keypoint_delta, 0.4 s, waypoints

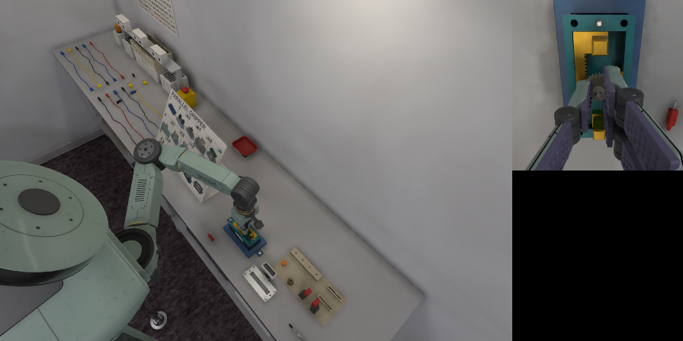R -10 1007 480, 0 100 0, -76 0 -65, 10. Base. Camera 1094, 2 81 59, 100 -3 0

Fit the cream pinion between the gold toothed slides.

R500506500493500494507500506 B500500500
